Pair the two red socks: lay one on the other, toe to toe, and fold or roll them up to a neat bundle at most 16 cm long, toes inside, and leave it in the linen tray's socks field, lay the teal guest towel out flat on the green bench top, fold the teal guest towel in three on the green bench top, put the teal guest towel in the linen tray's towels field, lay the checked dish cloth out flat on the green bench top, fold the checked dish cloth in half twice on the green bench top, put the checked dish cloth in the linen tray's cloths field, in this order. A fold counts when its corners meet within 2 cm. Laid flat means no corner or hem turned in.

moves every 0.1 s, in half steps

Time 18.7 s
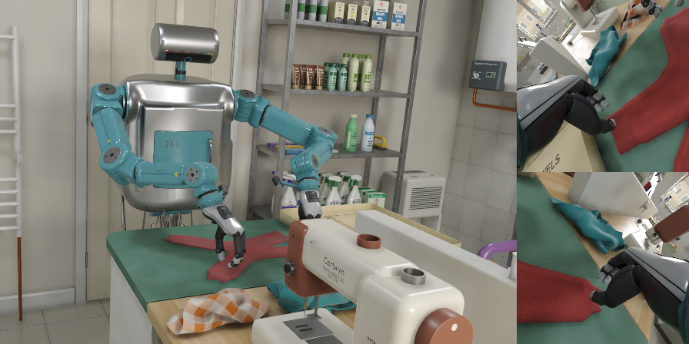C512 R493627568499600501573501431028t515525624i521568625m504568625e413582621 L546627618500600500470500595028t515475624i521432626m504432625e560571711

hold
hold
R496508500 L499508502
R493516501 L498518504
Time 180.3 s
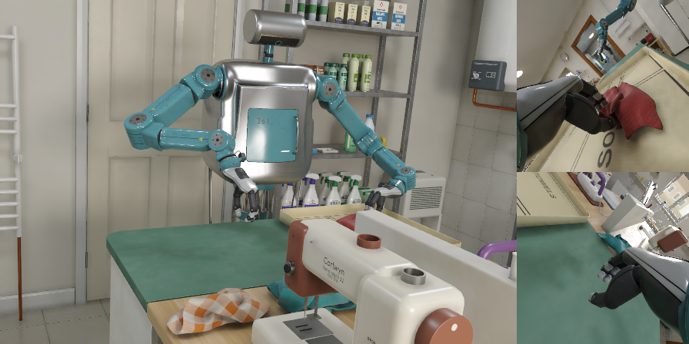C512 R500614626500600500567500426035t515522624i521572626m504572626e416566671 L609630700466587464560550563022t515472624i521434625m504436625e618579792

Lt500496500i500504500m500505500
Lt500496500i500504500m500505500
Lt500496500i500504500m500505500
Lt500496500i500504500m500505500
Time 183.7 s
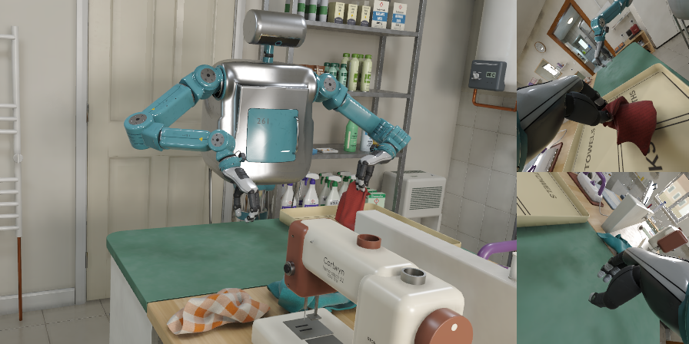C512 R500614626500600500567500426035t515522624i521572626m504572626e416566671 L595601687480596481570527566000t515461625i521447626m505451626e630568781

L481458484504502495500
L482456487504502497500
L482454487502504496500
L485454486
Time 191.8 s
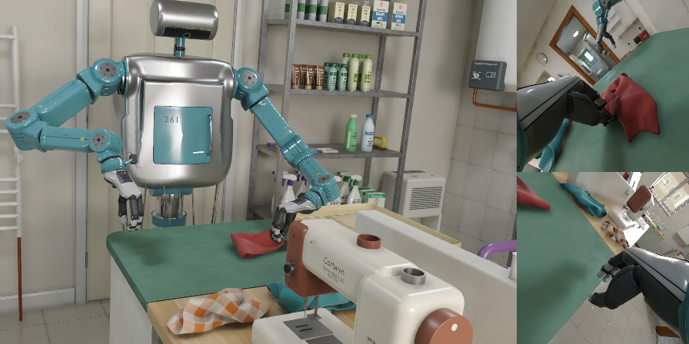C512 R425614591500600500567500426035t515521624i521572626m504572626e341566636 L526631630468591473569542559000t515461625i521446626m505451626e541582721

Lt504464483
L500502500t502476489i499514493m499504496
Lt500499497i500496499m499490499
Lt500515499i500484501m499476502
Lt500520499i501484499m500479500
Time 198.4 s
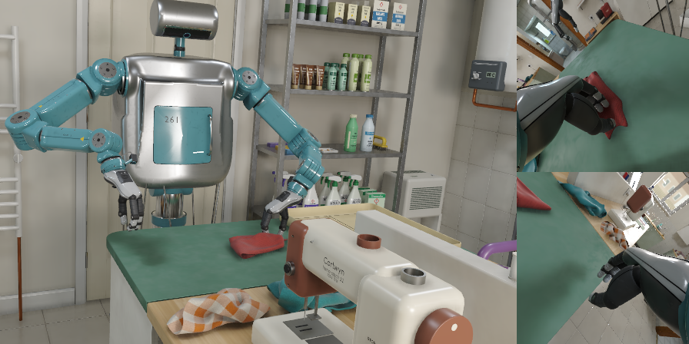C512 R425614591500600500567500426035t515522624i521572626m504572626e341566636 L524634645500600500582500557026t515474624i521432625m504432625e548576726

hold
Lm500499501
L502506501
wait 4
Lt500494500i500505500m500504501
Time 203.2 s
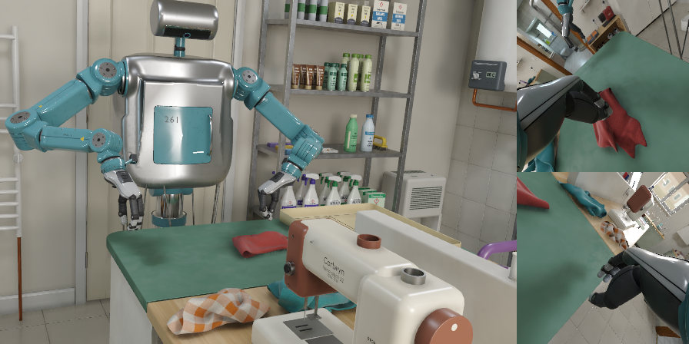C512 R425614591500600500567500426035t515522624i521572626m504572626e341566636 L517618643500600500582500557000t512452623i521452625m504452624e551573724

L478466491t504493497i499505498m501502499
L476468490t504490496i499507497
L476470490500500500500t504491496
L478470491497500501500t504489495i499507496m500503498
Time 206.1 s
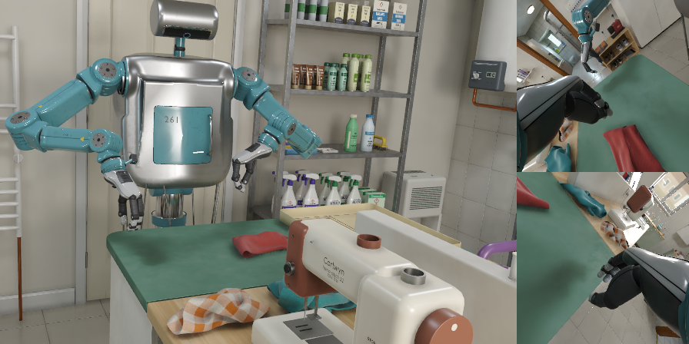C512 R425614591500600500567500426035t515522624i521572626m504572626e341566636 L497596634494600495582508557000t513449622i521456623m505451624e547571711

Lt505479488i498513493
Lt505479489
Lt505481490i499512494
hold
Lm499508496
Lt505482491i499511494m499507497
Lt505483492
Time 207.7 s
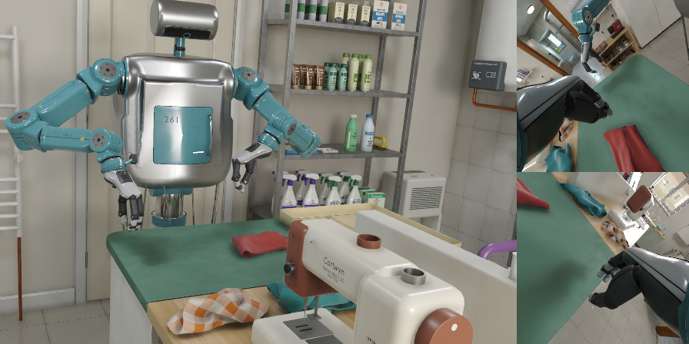C512 R425614591500600500567500426035t515521624i521572626m504572626e341566636 L497596634494600495582508557000t513449622i521455623m505450625e547571711

Lt504490495i498506497m500505498
Lt503496498i498502499m501503499
Lt504495498i500503498
Lt505490496i500506497m501505498
Lt505488494i499507496m501506497
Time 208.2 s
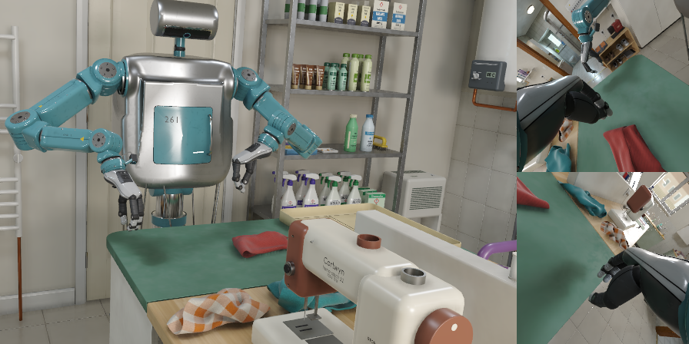C512 R425614591500600500567500426035t515522624i521572626m504572626e341566636 L497596634494600495582508557000t513449622i521456623m504451625e547571711

Lt504486493i499508496
Lt504487494
Lt504484492i498509495m501507496
Lt503486493i496506497
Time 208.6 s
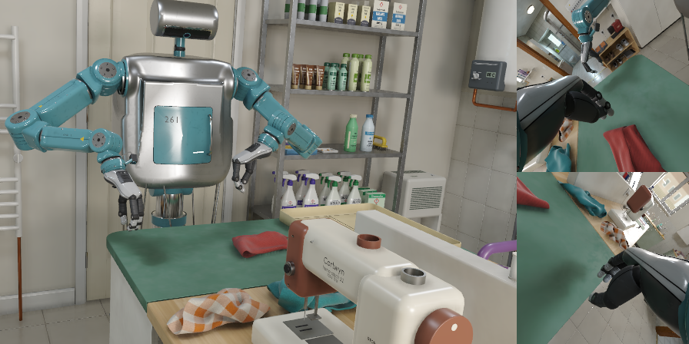C512 R425614591500600500567500426035t515522624i521572626m504572626e341566636 L497596634494600495582508557000t515447621i523457622m505451625e547571711

hold
Lt504485492i498509495m500507496
Lt505482490i499514493m501510495
Li500514493
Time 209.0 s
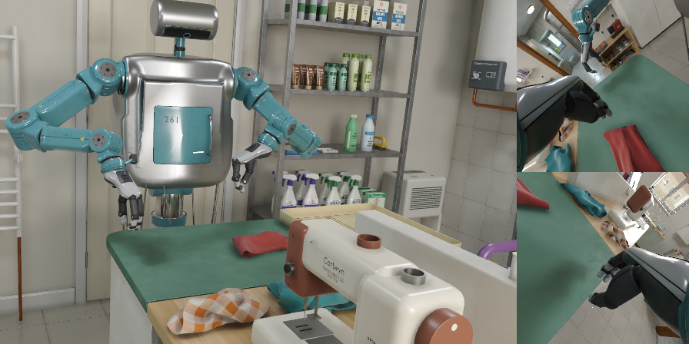C512 R425614591500600500567500426035t515521624i521572626m504572626e341566636 L497596634494600495582508557000t513445620i520457622m504450625e547571711

L500500500499500502500m501511495
L496500503501502503500t505483490i499512493m500510495
L490502506504504506500t504486492i499510494m501508495
L482502509504504511500t504495498i500504498m502503498e499500502
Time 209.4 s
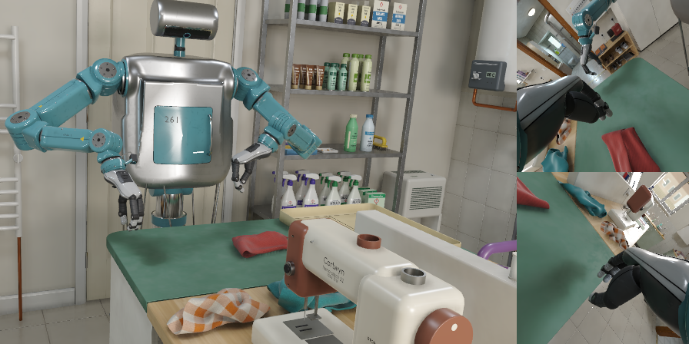C512 R425614591500600500567500426035t515522624i521572626m504572626e341566636 L495596635490599497583510555000t513445620i520457622m503452624e547572711

L477502511506506516500t505490495i499507496m502505497
L473498514506508519500t505483490i498512493m501509495e503500504
L471496515506508523500t505484491i498511494m501508495e505498504
L466490515505508527500t504484491e505498504
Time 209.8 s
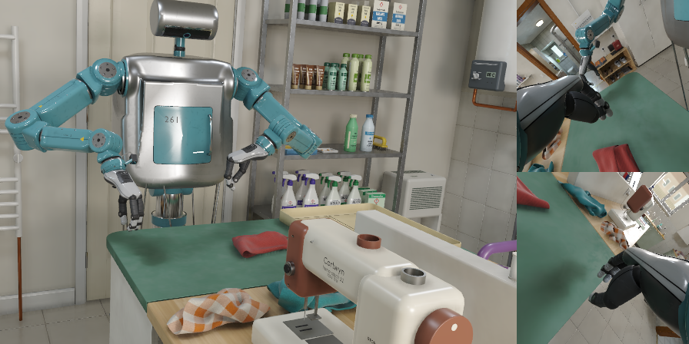C512 R425615591500600500567500426035t515521624i521572626m504572626e341566636 L488596638475597502583520552000t513444619i521457622m503452624e547571711

L464482514500510531500e502500505
L464472509494512535500m502507496e504498506
L465464503489510537500t505485492e505496504
L468452493482508538500t505484491i498512494e506494505
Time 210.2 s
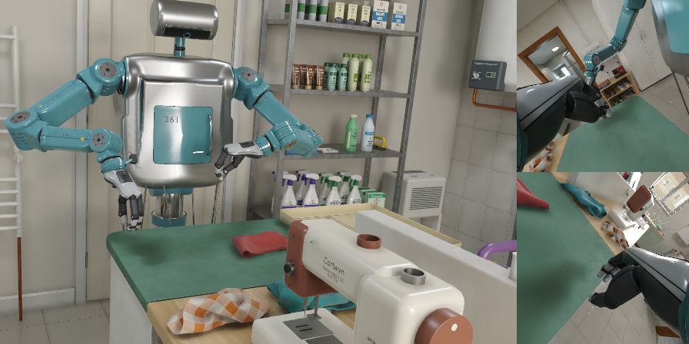C512 R425614591500600500567500426035t515522624i521572626m504572626e341566636 L480589640451587500579544543000t514444619i521457622m505452624e548571713

L474442485474504539500t505482490i498513493m500509495e509492504
L485436477470496539500e510492507
L495432469469488541500t504485492i498511494m501507496e511490510
L505432462470482539500t504494497i499505497m502503498e510490507
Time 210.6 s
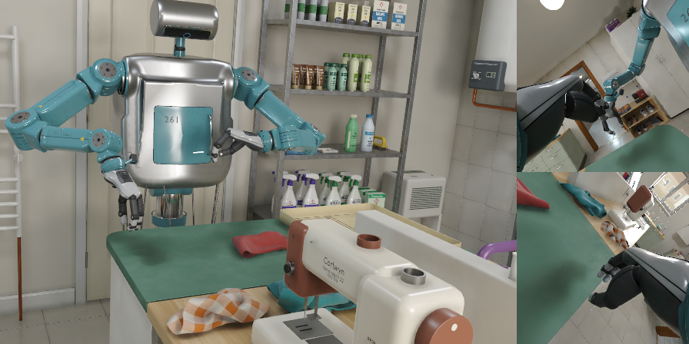C512 R425614591500600500567500426035t515521624i521572626m504572626e341566636 L476574634429568480560573534000t513444619i521457622m503453624e550569714

L518436453472474535500e510490507
L531444446476466531500t504489494i498509495m501506497e509490509
L547454440482460527500t505485491i498512494m501507496e511488510
L558470439489454522500e511488510
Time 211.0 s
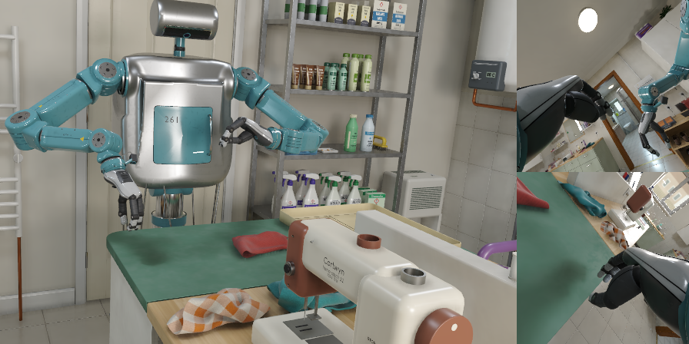C512 R425615591500600500567500426035t515521624i521572626m504572626e341566636 L484562620426547452534588533000t514443619i521456622m504453624e553566715

L568488438497450514500t504486492i497510495e510488512
L575506441504450506500t504489494i498510495m501506497e510488512
L579526447513450502500e510488512
L582546455522452495500t504490495i498509496m501505497
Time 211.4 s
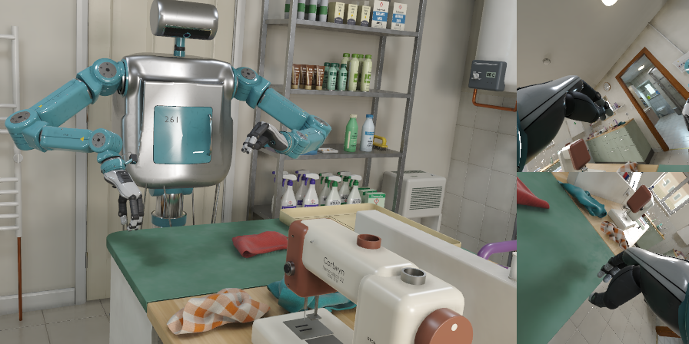C512 R425614591500600500567500426035t515521624i521572626m504572626e341566636 L501565607446548431515586548000t514443619i522456623m503453624e555563718

L579564470529458490500t504491496i498508496
L574578485536466486500t504493496i498508496m501504497
L566588501541472484500t504494497i499508496m502504498e513482511
L554590517545480480500t505490495i500509496m502506497e509488513
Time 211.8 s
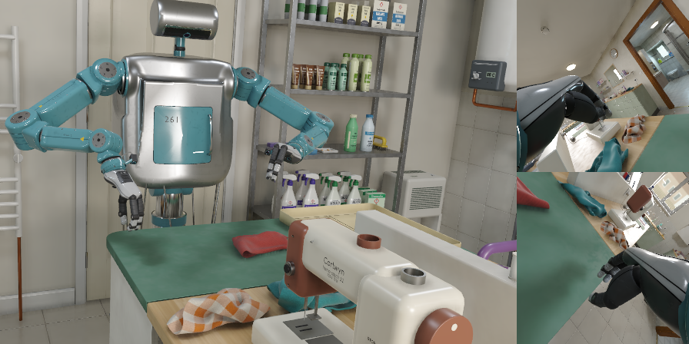C512 R425615591500600500567500426035t515522624i521572626m504572626e341566636 L517582604468570436509570571000t512444619i519457622m503451625e557560720

L542598536550492475500t506484491i500512493m502508495e509488513
L532586549547504472500t506485492i500511494m502508495e510484512
L521570557544514470500t504489494i498509495m501506496e510484512
L510554563539524470500t504486492i498511494m501507496e509482509
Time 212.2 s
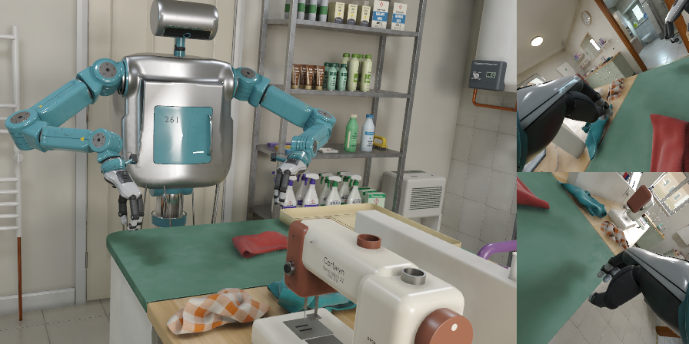C512 R425615591500600500567500426035t515521624i521572626m504572626e341566636 L524601617484592465525538589000t514443619i521457622m504453624e559557723

L504538564534530472500t504484491i498512494
L501526563527534476500t504486492i498511494e508482506
L497520561523536480500t504487493i498511494m501506496
L493514559521538484500t504489495i498510495m501506497
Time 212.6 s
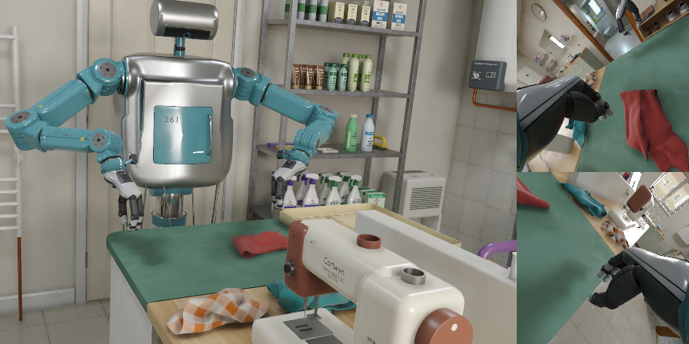C512 R425615591500600500567500426035t515522624i521572626m504572626e341566636 L524607631495599486552515584000t514443619i521456623m504452624e561553725

L493508555518538486500t504488494i498510495
L492504549513536491500
L492500543512532495500t503494497i498507497m500504498
L493498537511528496500
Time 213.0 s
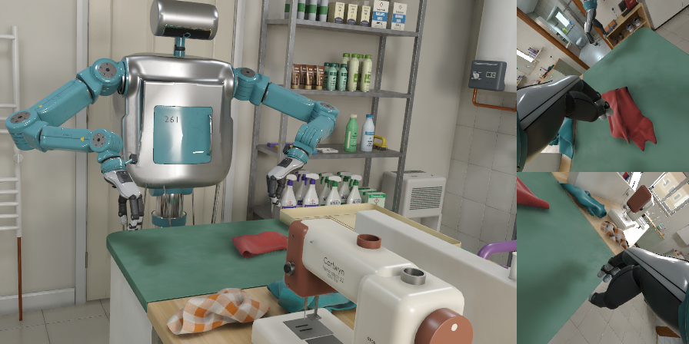C512 R425614591500600500567500426035t515522624i521572626m504572626e341566636 L523607642499600496573503569000t514443619i522455624m504452624e562551726

L494498530508524497500t503495498i498507497
L495498524505520498500t503498499i498506497m501503498
L498498519503514499500t503499500i498505498m501502499
L497498510502508501500
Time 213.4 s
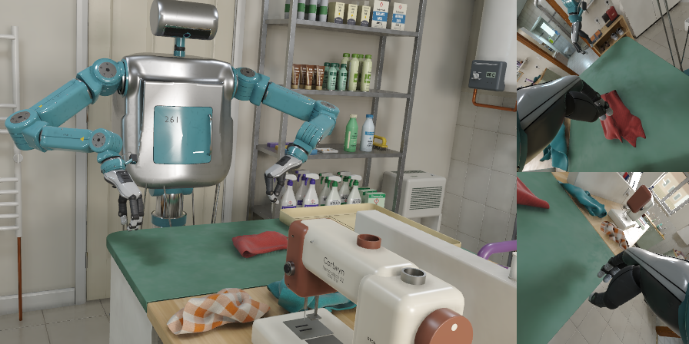C512 R425614591500600500567500426035t515521624i521572626m504572626e341566636 L522607647500600499581500559000t514444620i521454624m504452624e563550727

L497500505t503496498i498507497m501503498
Lt503499500i499505498m501502499
hold
Lt503497498i499507496m501503498
Lt503498499i499506497
L500502500t503499499m501502498
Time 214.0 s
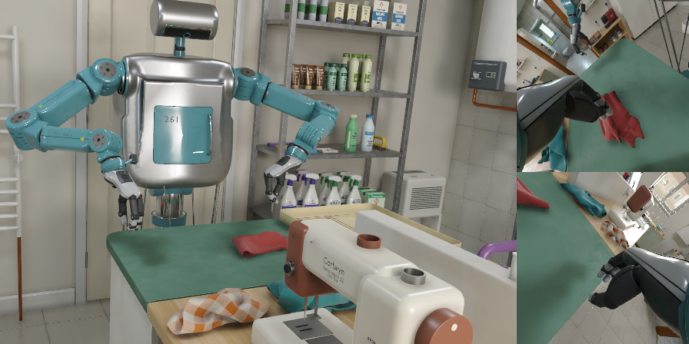C512 R425614591500600500567500426035t515521624i521572626m504572626e341566636 L522607647500600500581500558000t514444619i521455623m504452624e563550727

L502512501t502507502i500497500m500496500
L503526504t502520504i501486502m500485501
L503532504t501532506i500478503m500480502
L504532502t501532506i500475503m500483502
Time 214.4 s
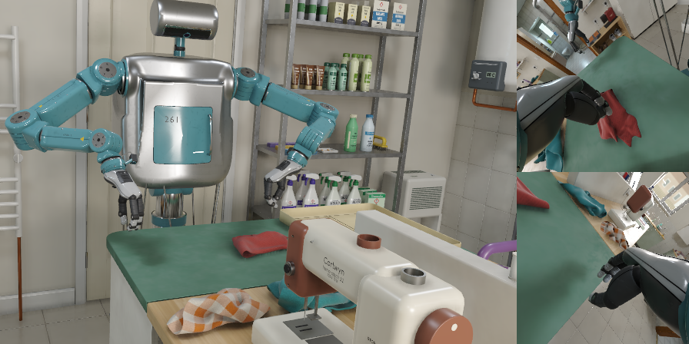C512 R425614591500600500567500426035t515522624i521572626m504572626e341566636 L522612648500600500581500558000t514444616i521454621m504447622e562552727

L502530501i500477504
L502530501t501533509
L502530501t501532510i500476507m500487504
L500530500i501478507
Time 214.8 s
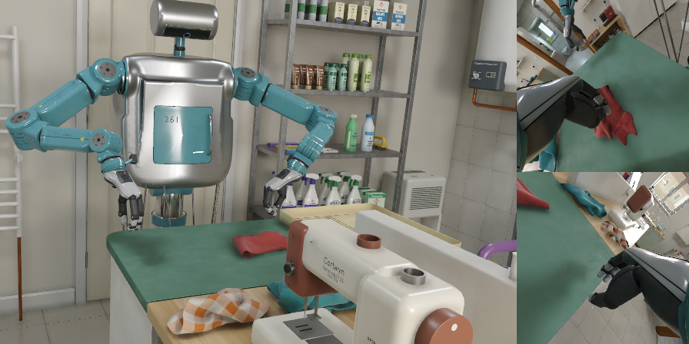C512 R425614591500600500567500426035t515521624i521572626m504572626e341566636 L523618648500600500581500558000t514444615i521453618m504445621e561555727

L500530500
L502532501m500487504
L502532501m500487504
L502530501m500487504
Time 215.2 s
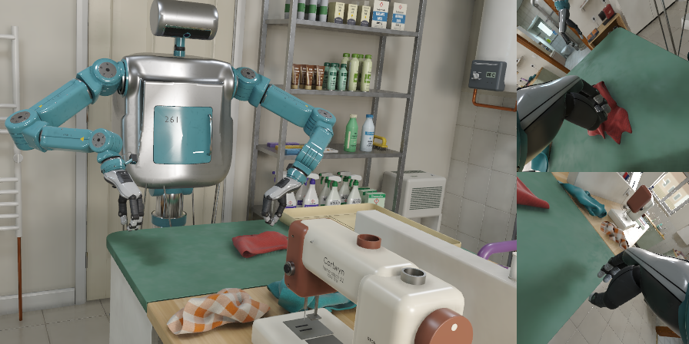C512 R425614591500600500567500426035t515522624i521572626m504572626e341566636 L523625648500600500581500558011t513463622i522440624m504435624e560558726

L500520500t502514502i500489501
Lt501505500i499496500
Lm501499500
hold
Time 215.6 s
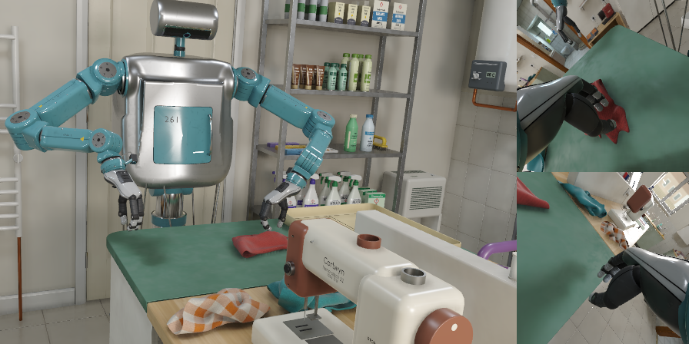C512 R425614591500600500567500426035t515522624i521572626m504572626e341566636 L523627648500600500581500558032t515477624i521429625m504429625e559559726

L500500500
L500510500e501498494
L501522498501500498500
L502528496
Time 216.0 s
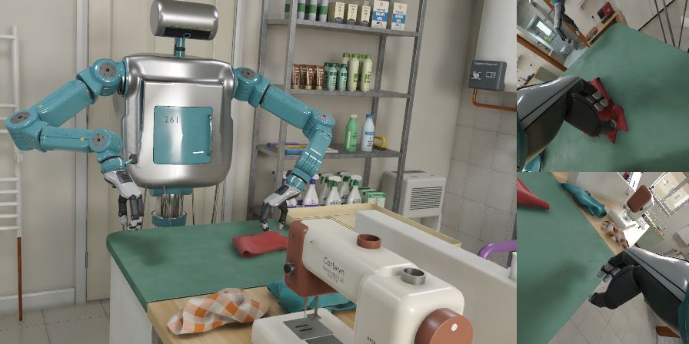C512 R425615591500600500567500426035t515521624i521572626m504572626e341566636 L523630648501600500581499558032t515477624i521429625m505429625e559559725

L501528498
L498518499
hold
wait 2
Lm499500500
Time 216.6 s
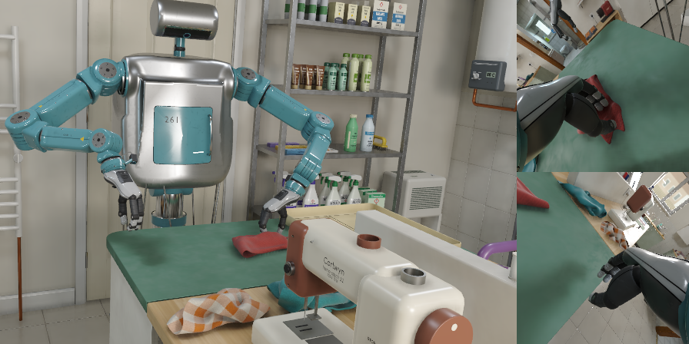C512 R425614591500600500567500426035t515522624i521572626m504572626e341566636 L523634648501600500581499558032t515477624i521429625m504429625e558561724

L502502501
L502504501
L500506500
L500508500
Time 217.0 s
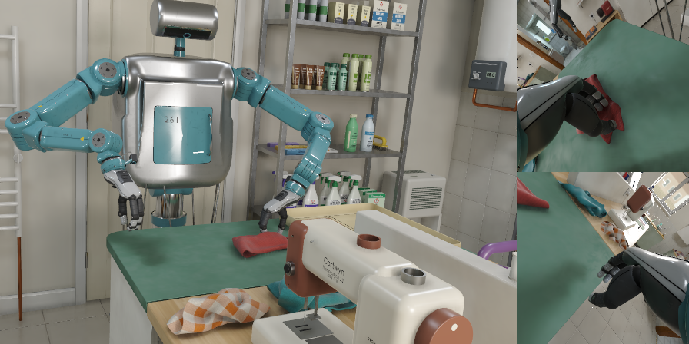C512 R425614591500600500567500426035t515521624i521572626m504572626e341566636 L523634648501600500581500558032t515477624i521429625m504430625e558561724

L500508500
L500508500
Lm501499500
Lm501498501
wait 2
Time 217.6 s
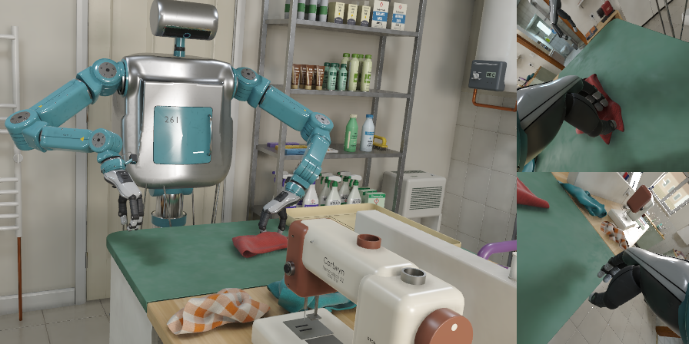C512 R425614591500600500567500426035t515522624i521572626m504572626e341566636 L523635647500600499581500558032t515477624i521430625m505430624e558561724

Lt500499500i500501500m500500501
L501506503t500496500i500504500m500503501
hold
Lt500496500i500504500m500504500
L501508503t500497500i500504500m500504500
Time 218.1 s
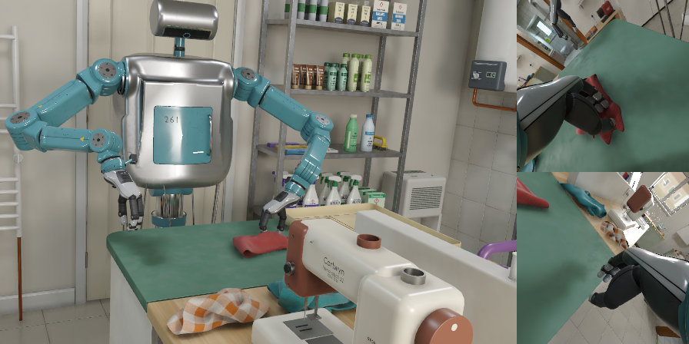C512 R425614591500600500567500426035t515521624i521572626m504572626e341566636 L523635647500600499581500558024t515473624i521434625m505434625e558561724

Lt500497500i500504500
Lt500497500i500504500m500503501
Lt500497500i500504500m500503501
L503508504t500497500i500504500m500503501
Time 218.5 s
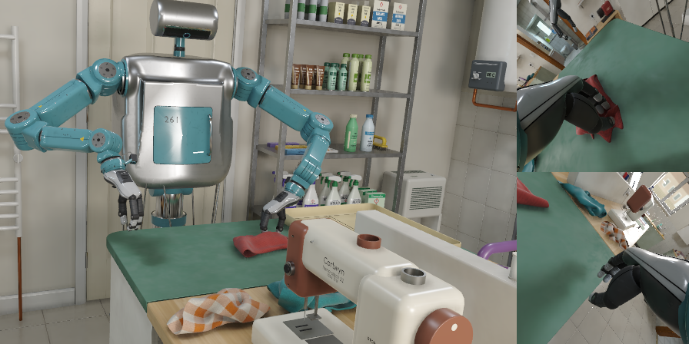C512 R425614591500600500567500426035t515521624i521572626m504572626e341566636 L523635647500600499581500558017t516470624i521438625m505438625e558562724

Lt500497500i500504500m499504500
Lt500497500i500504500m499504500
Lt499496500i500505500m500504501
Li500505500m500503501
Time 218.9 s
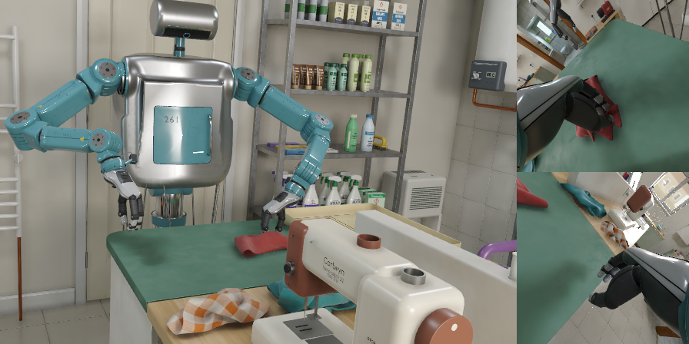C512 R425614591500600500567500426035t515521624i521572626m504572626e341566636 L523635647500600499581500558008t515466624i521443625m504443625e558562724

Lt500496500i500505500m500504501
Lt500496500i500505500m500504500
Lt500496500i500505500m500504500
Lt500495500i500506499m500504500
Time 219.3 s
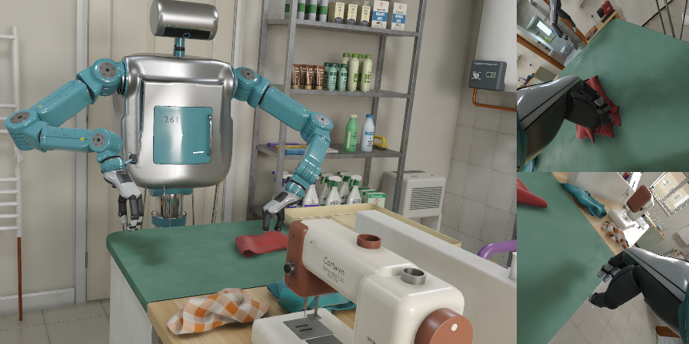C512 R425614591500600500567500426035t515522624i521572626m504572626e341566636 L523635647500600499581500558001t515463625i521447626m504447625e558562724

Lt500495500i500506499m500504501
Lt500493499m500504500
Lt500498499i500502499m500505500
Lt501484495i499510496m500504498
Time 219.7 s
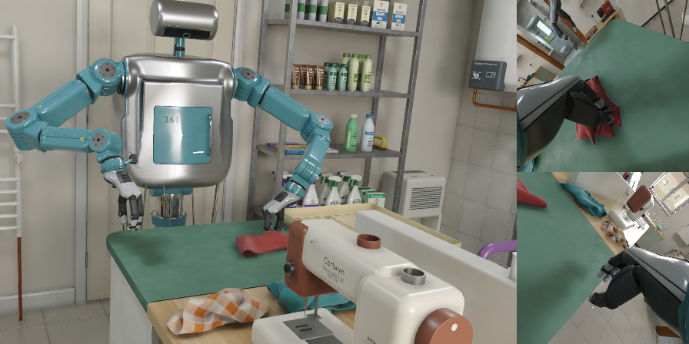C512 R425614591500600500567500426035t515522624i521572626m504572626e341566636 L523635647500600500581500558000t515464626i521450625m504451626e558561724

Lt503472489i498517493m501507496
Lt504462482i497522489m501510494
hold
hold
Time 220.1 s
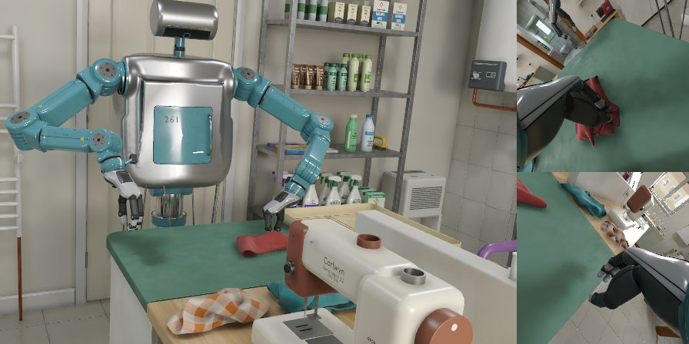C512 R425614591500600500567500426035t515521624i521572626m504572626e341566636 L523635648501600500581499558000t514461625i522451625m502453624e558561724

Lt505464482i496523488
L500506500t505464483m503509495
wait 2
L499504502
L498492504499500502500
L496478505498500504500
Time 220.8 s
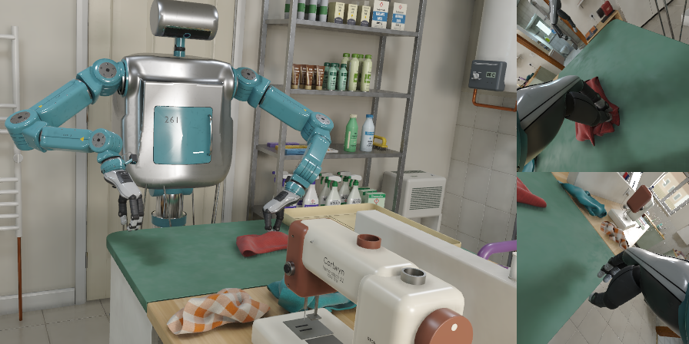C512 R425615591500600500567500426035t515522624i521572626m504572626e341566636 L523634648500600500581500558000t514460625i522451625m502452624e558561725

L493470505497500505500
L488470505497500505500
L488470505497500505500
L488470503495500506500
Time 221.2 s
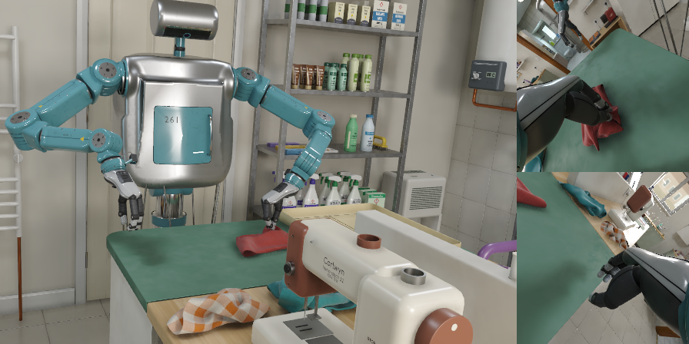C512 R425614591500600500567500426035t515521624i521572626m504572626e341566636 L520627649496600497581505558000t514459625i522451625m502452625e560559727

L485470504495500506500
L484470506496500507500
L482470505496500507500
L482470505495500506500
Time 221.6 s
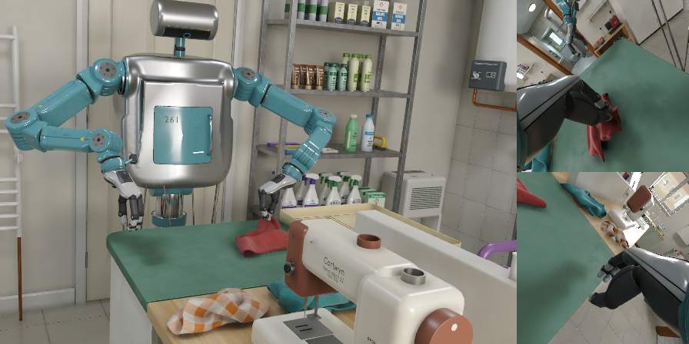C512 R425614591500600500567500426035t515521624i521572626m504572626e341566636 L516621650491599494581510558000t514459625i522451625m502452625e561557730

L481470506495500506500
L477470506496500507500
L476472508496500507500
L479474507496500505500
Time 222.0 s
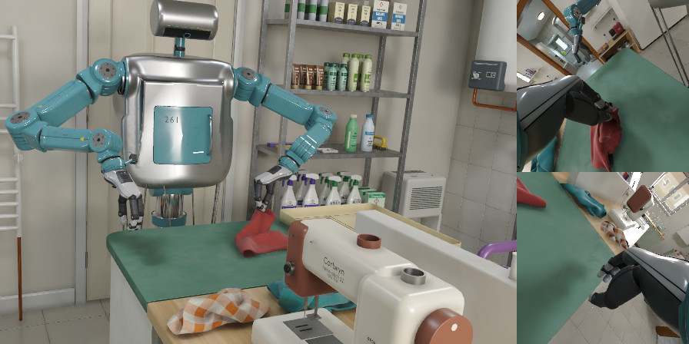C512 R425614591500600500567500426035t515522624i521572626m504572626e341566636 L512614652487599491580516558000t514459625i522452625m502452625e562555733

L487484505
L496494500499500502500
L500500500
hold
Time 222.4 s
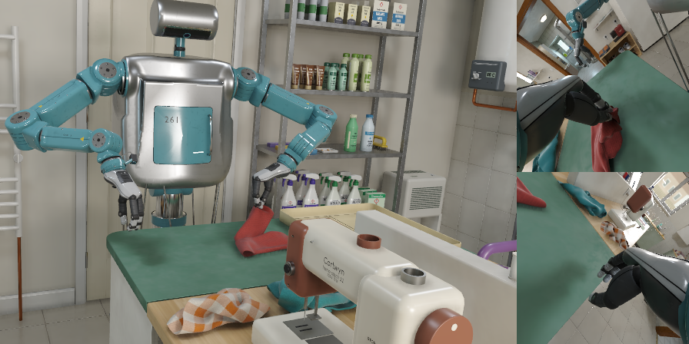C512 R425614591500600500567500426035t515522624i521572626m504572626e341566636 L511613652486598490580517558000t514459625i522452625m502452625e562555734

hold
hold
L485482499498500504500
L470462497496502505500
L464454496496502505500
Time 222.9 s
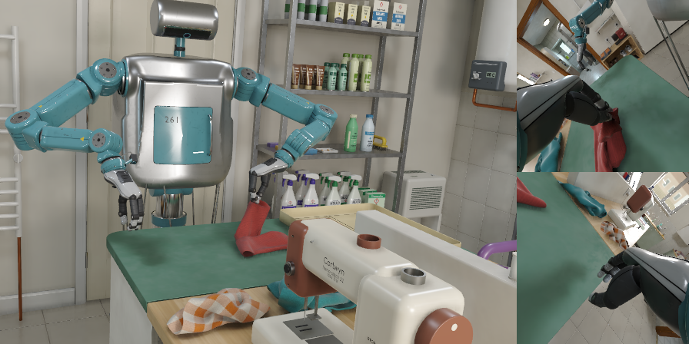C512 R425614591500600500567500426035t515522624i521572626m504572626e341566636 L506608651484598488580520557000t514459625i522452625m502452625e562554734

L462458497496502507500e504488493
L462458495496500507500
L463456493495500506500
L462454491495502506500
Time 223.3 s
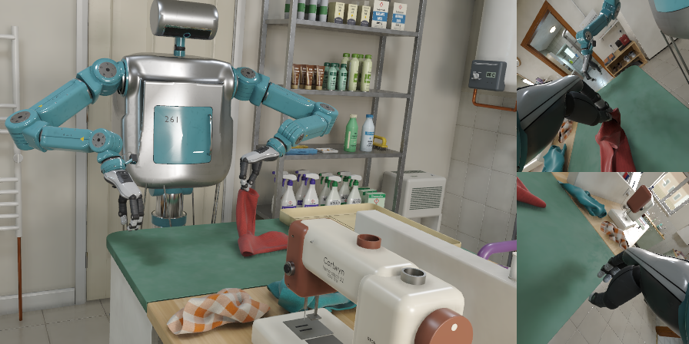C512 R425614591500600500567500426035t515522624i521572626m504572626e341566636 L499599651480597486579525556000t514459625i522452625m502452625e563552731

L462454491495502506500
L463454489495502506500
L465454490496502507500
L464452487496502509500
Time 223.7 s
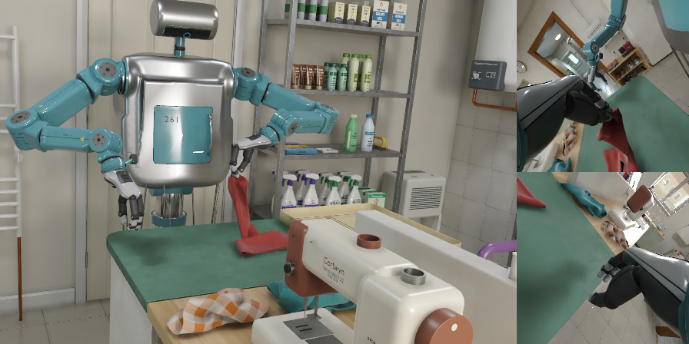C512 R425614591500600500567500426035t515522624i521572626m504572626e341566636 L490588648474595483579531554000t514459625i522452625m502452625e562552727

L463450484494502508500
L465450485494500508500
L469450485494500508500
L471450486494502508500
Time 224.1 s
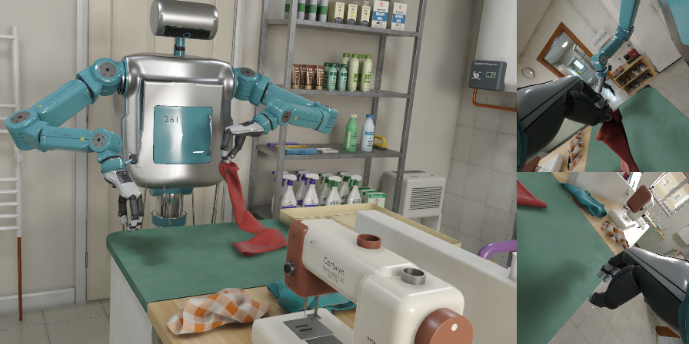C512 R425614591500600500567500426035t515522624i521572626m504572626e341566636 L483577645469593479577538552000t513459625i522452625m502452625e561551722

L471448486496502509500
L469448485496502509500e497486470
L467448486494502508500
L465450485494502508500
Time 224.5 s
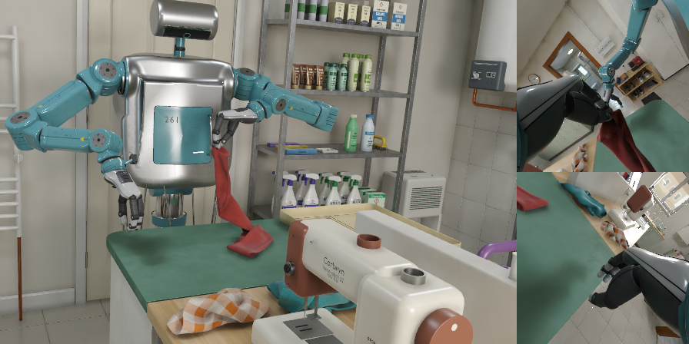C512 R425615591500600500567500426035t515522624i521572626m504572626e341566636 L475566642463590476575544549000t513459625i522452625m502452625e560549715

L463450484494502508500
L464454482494502508500
L465456481494500508500
L462458477496500509500
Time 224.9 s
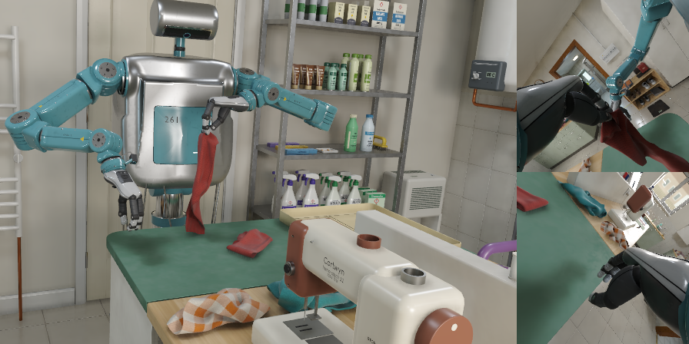C512 R425614591500600500567500426035t515522624i521572626m504572626e341566636 L467556638458586473573550547000t513459625i522452625m502452625e558547707

L458456473496500507500
L456458472495500506500
L457458470495500506500
L457460470495500506500
